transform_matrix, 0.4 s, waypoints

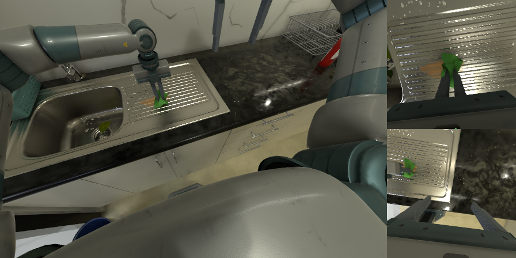R 515 -313 246, 0 0 -100, 0 -100 0, 128. L 594 -30 16, 0 0 -100, 1 -100 0, 12. Camera 120 -25 461, 49 -18 -85, -34 -94 0
right matrix: 1.000 0.000 -0.001 0.515 0.000 -1.000 0.003 -0.313 -0.001 -0.003 -1.000 0.246; gripper: 0.128
left matrix: 1.000 0.008 0.003 0.594 0.008 -1.000 -0.005 -0.030 0.003 0.005 -1.000 0.016; gripper: 0.012

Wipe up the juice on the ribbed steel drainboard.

right matrix: 1.000 0.000 -0.001 0.516 0.000 -1.000 0.001 -0.313 -0.001 -0.001 -1.000 0.246
left matrix: 1.000 0.008 0.000 0.594 0.008 -1.000 0.001 0.010 0.000 -0.001 -1.000 0.013; gripper: 0.006
